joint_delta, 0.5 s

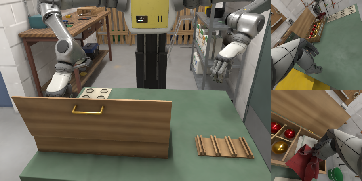R joints 80 54 -104 88 48 -46 89, 783 -281 104, 0 0 -100, 98 -19 0, 0, tips 16 38 135, 26 52 135, 6 55 137, -12 51 132. L joints 52 86 -64 122 88 -38 -5, 567 326 163, 0 0 -100, -62 78 0, 50, tips 13 -18 134, 25 -84 135, 6 -84 135, -11 -84 131. Torso joints 783. Base. Camera 1416 73 539, -88 -12 -47, -11 99 -3

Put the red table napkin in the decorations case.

R492484501470504512491500t506543477i492476487m498484491r500500500 L500500500500500500500499t500500500i500499500m500500500 B500500500
